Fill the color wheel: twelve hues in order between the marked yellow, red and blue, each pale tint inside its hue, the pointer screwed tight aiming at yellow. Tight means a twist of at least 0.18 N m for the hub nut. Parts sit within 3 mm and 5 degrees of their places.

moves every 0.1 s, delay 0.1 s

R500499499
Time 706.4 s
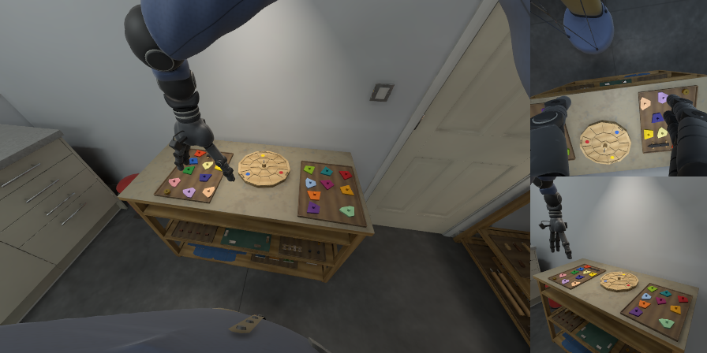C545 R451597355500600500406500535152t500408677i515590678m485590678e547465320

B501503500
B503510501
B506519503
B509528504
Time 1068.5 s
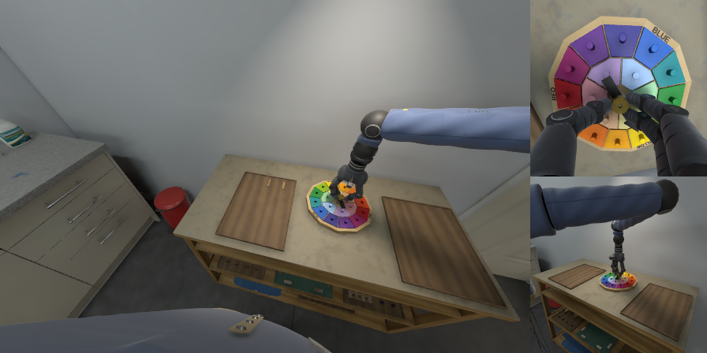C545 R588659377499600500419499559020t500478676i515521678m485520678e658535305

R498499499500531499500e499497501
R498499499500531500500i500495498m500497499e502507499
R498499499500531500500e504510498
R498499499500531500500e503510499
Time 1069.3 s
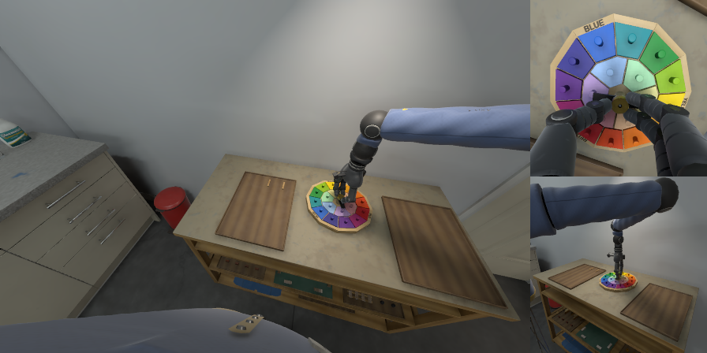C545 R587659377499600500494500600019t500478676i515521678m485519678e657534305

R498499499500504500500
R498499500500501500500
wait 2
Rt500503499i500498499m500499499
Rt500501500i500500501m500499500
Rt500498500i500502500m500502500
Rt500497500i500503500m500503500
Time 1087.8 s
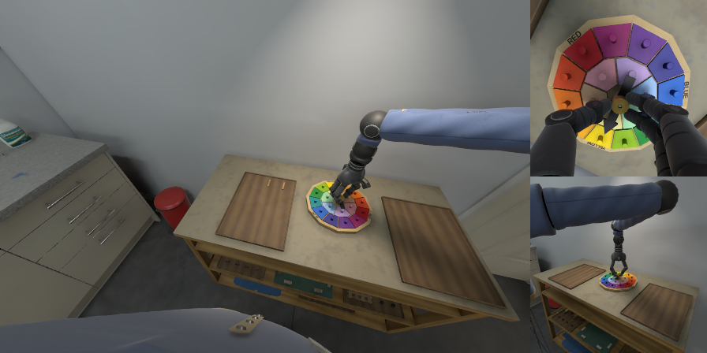C545 R587660378499600499403499478020t500478676i515521678m485520678e657535305

R499498499500527500500e499499500
R499498498500528500500e503507498
R499498498500528500500
R499499499500527500500
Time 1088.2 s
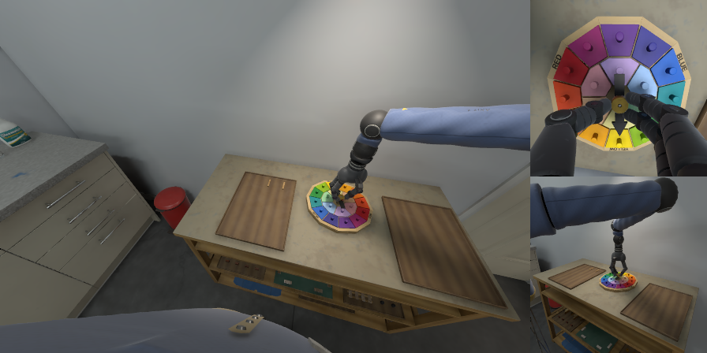C545 R588659378499600500401499514020t500477676i515520678m485519677e658534305

R499499500500527499500e500504501
R499499499500527499500e497491502
R498498499500527500500e498492501
R498498499500527500500e501502499
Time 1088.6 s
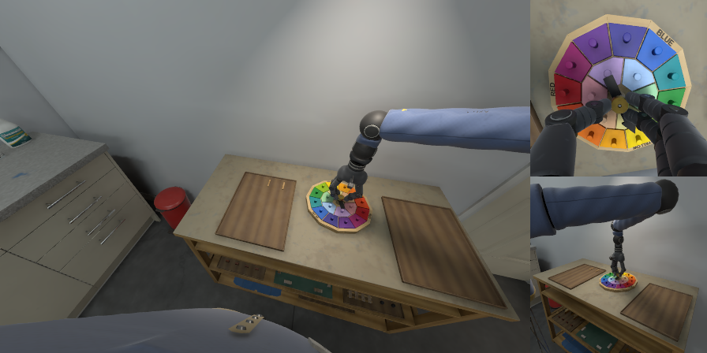C545 R588660377500600500415500553020t500477676i515520678m485519677e657534305

R499499499500527500500e502508499
R499499499500527500500e502509499
R498499499500528500500e501504500
R498498498500527500500e498493501
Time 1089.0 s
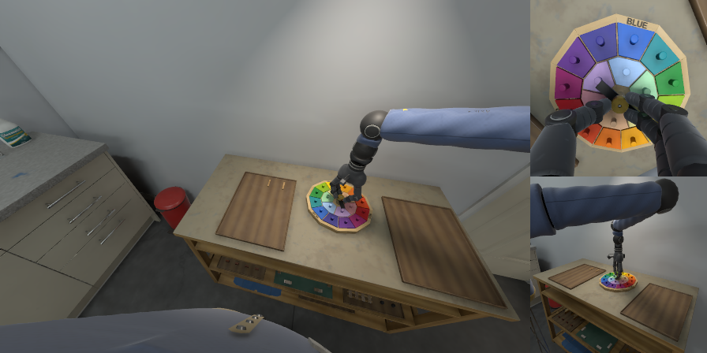C545 R588659377499600500443500582020t500477676i515520678m485520677e658535305

R498498499500527500500t500503498i500498499m500499500e498493501
R498498499500526500500t500504499e500502500
R499498499500523500500m500498499
R500499499500517500500t500504499m500496499
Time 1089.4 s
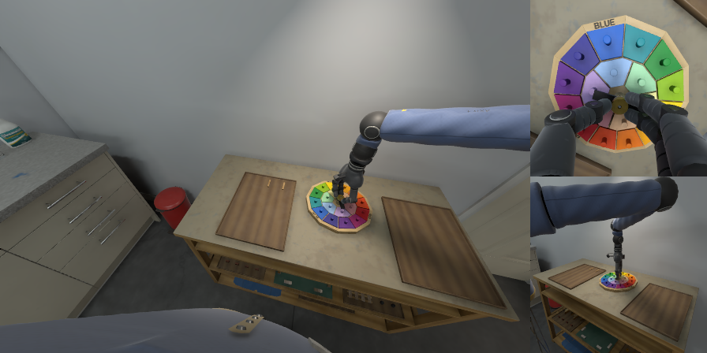C545 R587659377499600500481500598020t500477676i515519678m485521678e658534305

R499499499500511500500
R499499499500506499500t500503499m500497500
hold
hold
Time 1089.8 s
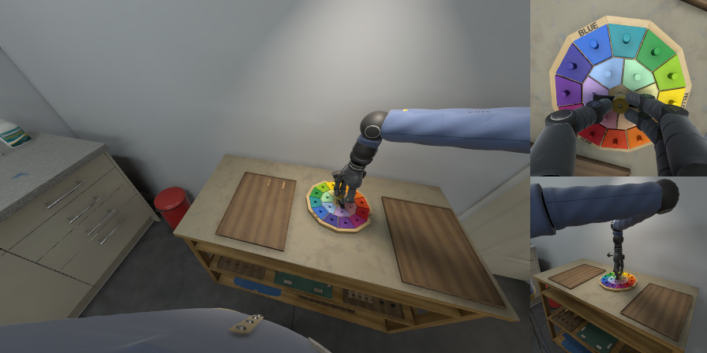C545 R587659377500600500500500600020t500478676i515521678m485521678e658535305

Rt500502499m500498499
Rt500501500i500499500m500499500
Rt500499500i500501500m500501500
Rt500498500i500503500m500503500
Rt500496500i500504500m500504500
Rt500495500i500505500m500506500
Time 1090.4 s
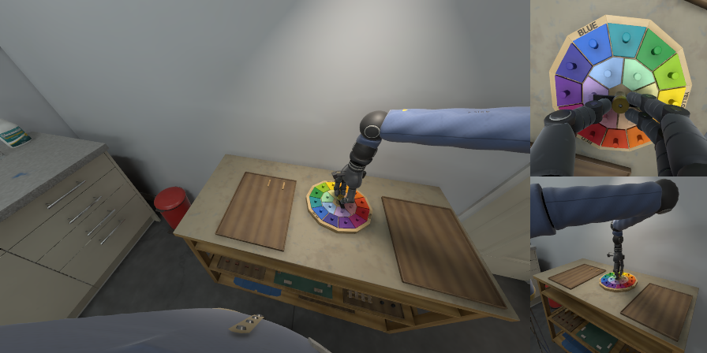C545 R588659377500600500500500600024t500476676i515523678m485522678e658535305

Ri500504500
R498498500
R498498500500498500500
R499497500500492500500t500499500
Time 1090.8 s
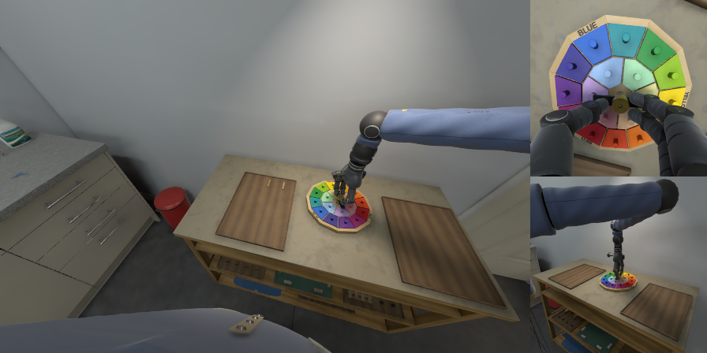C545 R587659377500600500499500600033t500472676i515527678m485527678e658535305

R499496500500484500500
R499497500500471500500e498492501
R499499500500461500500e496489502
R499499500500456500500e496490502
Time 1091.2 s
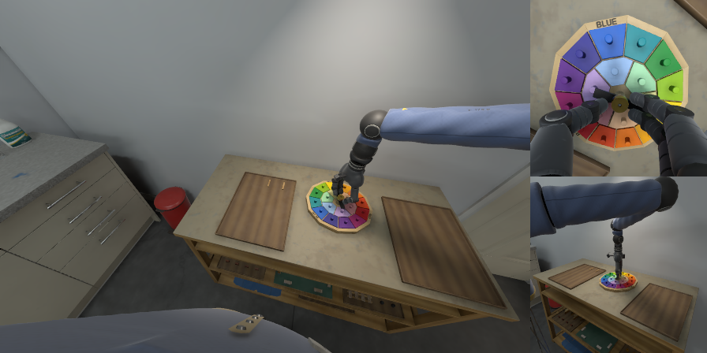C545 R587659377500600500459500591034t500471676i515527678m485528678e657532305

R499498500500455500500e497491501
R499498501500455500500e496490502
R499499500500455500500e495490502
R499498501500455500500e495489502
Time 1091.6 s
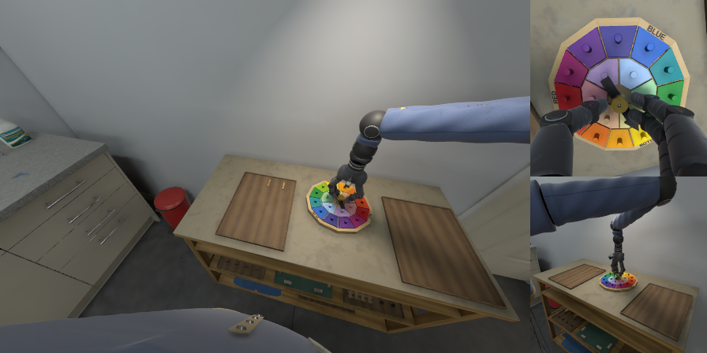C545 R587659378500600500415500552034t500471676i515527678m485528678e655528306

R498498500500455500500e494489503
R498498501500455500500e494489503
R499500501500458500500e494491503
R499501501500469500500e496495502
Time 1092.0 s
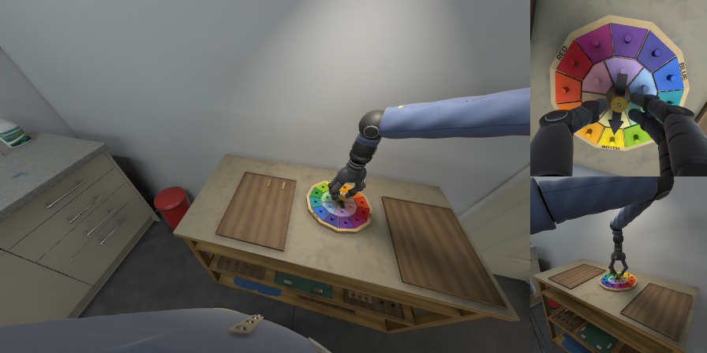C545 R587658378500600499401499487034t500471676i515527678m485528678e652522307

R499502500500481500500e498498502
R499501499500491500500
hold
hold
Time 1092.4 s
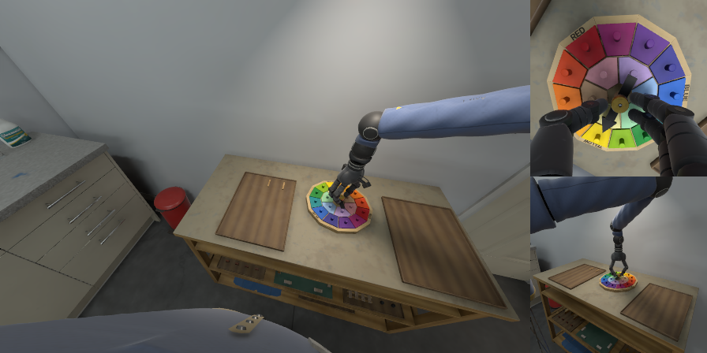C545 R587660378500600499407499462034t500471676i515527678m485528678e651520308

hold
Rt500504500i500495500m500494500
R499498498
Rt500504500i500495500
Rt500504501i500495500m500494500
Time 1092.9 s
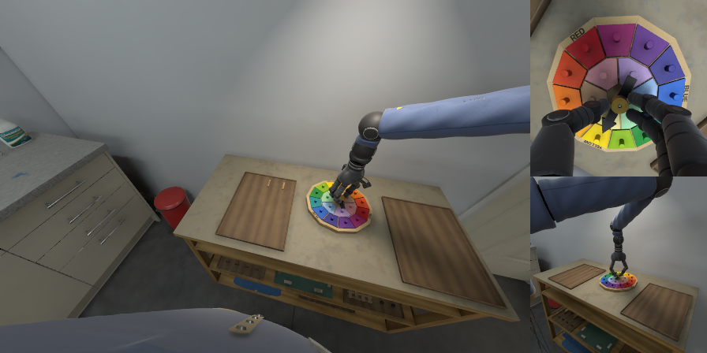C545 R587660378500600499407499462026t500474676i515523678m485523678e651520308

Rt500504501i500495500m500494500
Rt500501500i500498500m500494500
Rt500504499i500497499m500497499
Rt500511496i500492497m500493497
R500499500501503500500t500517493i500487495m500489495
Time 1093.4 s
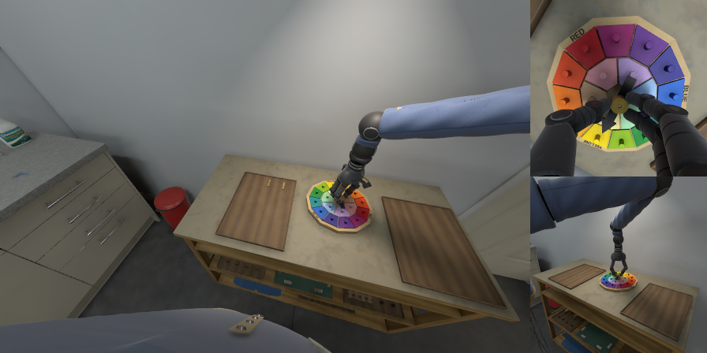C545 R587659378500600499407499462021t500476677i515521679m485519679e651520308

R500499499501506500500t500518493i500486495m500487495
R499499499500507500500t500518493i500485495m500486495
R499499499500507500500t500517493
R499499500500507500500i500486495
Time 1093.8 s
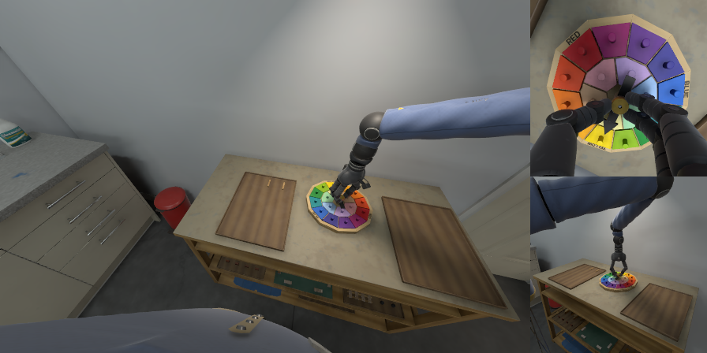C545 R588660378499600500404499471018t500478676i515519678m485518678e652521307

R499499500500507500500
R499499500500505499500
R499499500500503499500
R499498500500503500500
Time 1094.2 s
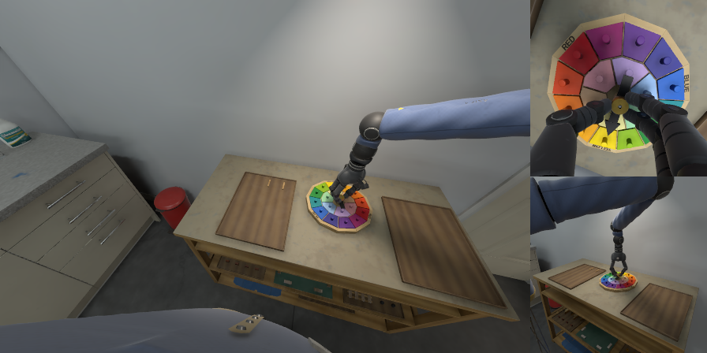C545 R588660378499600499402499478018t500479676i515519678m485518678e652522307

R499498499500503500500
R499499499500503500500
hold
R499498499500502499500
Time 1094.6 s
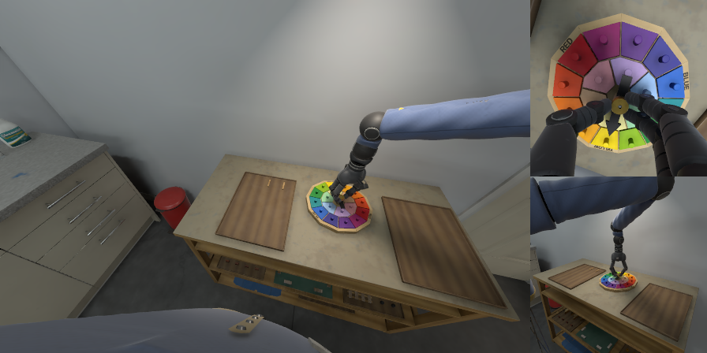C545 R588660378499600499402499481018t500479676i515519678m485519678e652522307

R499499499500500500500
hold
hold
hold
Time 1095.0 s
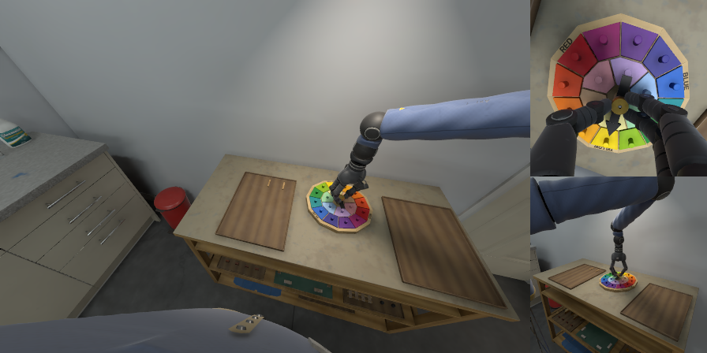C545 R588660378499600499402498481018t500479676i515519678m485519678e653522307

hold
R498498499500503500500t500520492i500485494m500483493
R498498499500505500500t500522491i500483494m500482493
R499499499500506499500m500481492
R499498500500506499500t500522490
